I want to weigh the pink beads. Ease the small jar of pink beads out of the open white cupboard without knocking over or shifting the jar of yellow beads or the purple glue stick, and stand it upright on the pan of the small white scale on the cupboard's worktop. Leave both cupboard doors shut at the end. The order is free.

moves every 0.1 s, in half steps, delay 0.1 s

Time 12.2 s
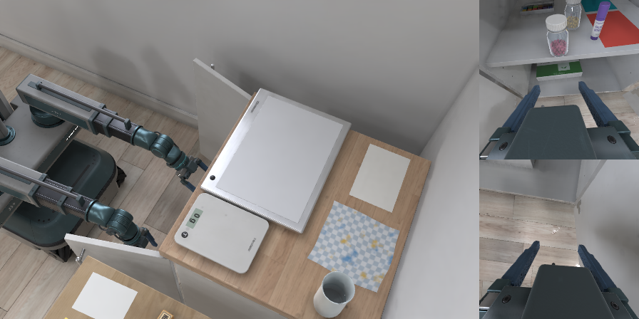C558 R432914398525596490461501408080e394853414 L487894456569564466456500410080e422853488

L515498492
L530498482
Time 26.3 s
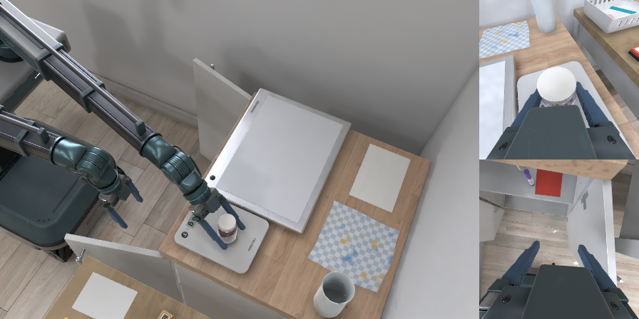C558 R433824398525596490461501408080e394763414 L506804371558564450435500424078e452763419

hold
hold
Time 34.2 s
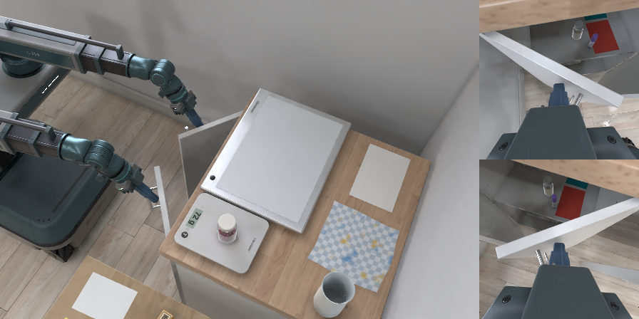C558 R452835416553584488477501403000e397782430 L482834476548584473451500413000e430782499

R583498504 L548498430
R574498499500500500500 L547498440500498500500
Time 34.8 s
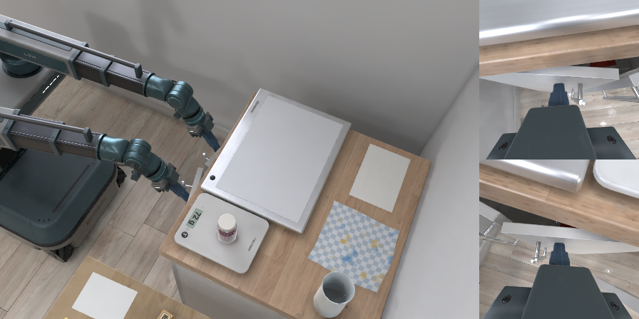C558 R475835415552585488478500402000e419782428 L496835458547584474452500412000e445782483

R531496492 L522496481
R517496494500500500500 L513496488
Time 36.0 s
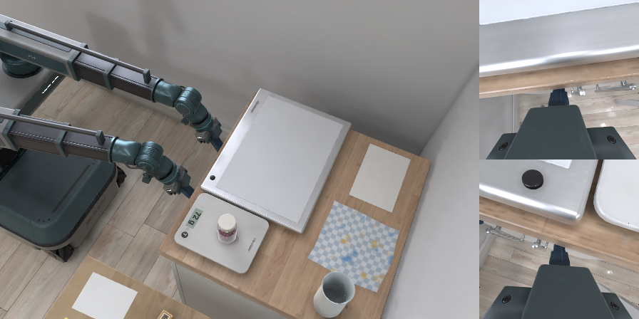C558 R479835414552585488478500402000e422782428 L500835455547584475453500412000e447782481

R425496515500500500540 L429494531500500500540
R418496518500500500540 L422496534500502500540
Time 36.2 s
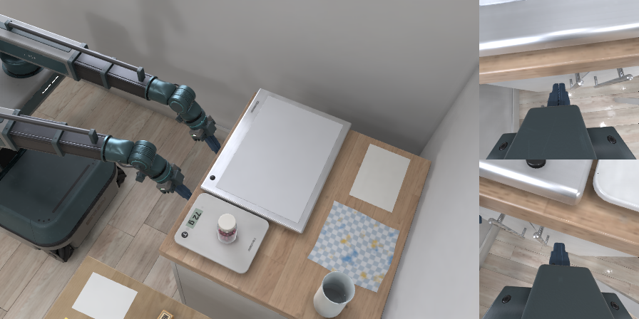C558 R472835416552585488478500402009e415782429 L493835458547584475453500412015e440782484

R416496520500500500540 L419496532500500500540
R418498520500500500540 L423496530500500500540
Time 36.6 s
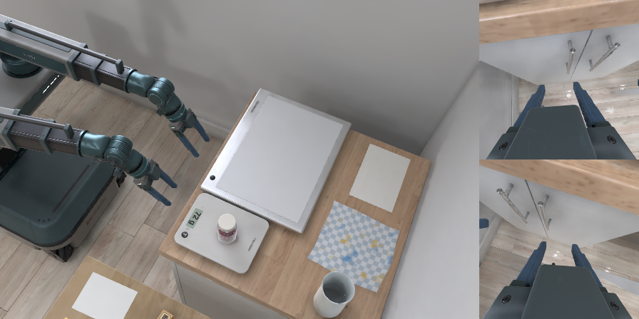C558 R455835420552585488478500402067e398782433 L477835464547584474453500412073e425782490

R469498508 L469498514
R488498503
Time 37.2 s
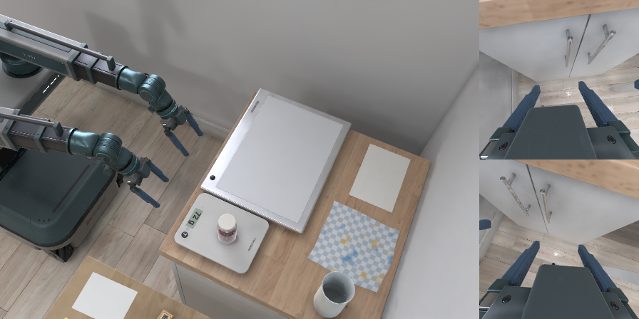C558 R451835421552585488478500402080e394782434 L473835466547584474453500412080e421782492

hold
hold
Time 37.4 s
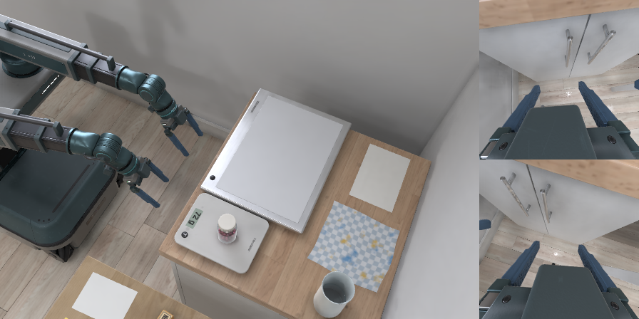C558 R451835421552585488478500402080e394782434 L473835466547584474453500412080e421782492

hold
hold
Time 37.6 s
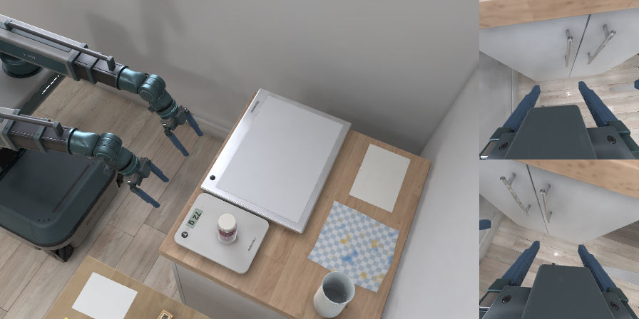C558 R451835421552585488478500402080e394782434 L473835466547584474453500412080e421782492

hold
hold
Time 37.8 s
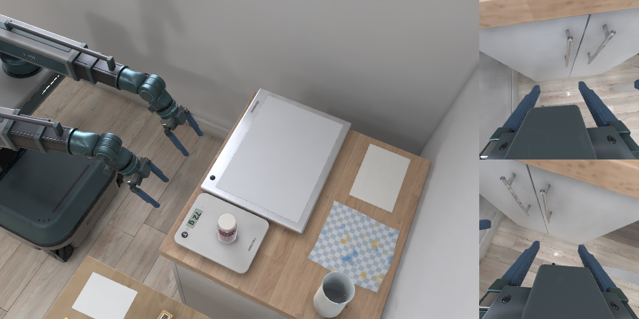C558 R451835421552585488478500402080e394782434 L473835466547584474453500412080e421782492

done
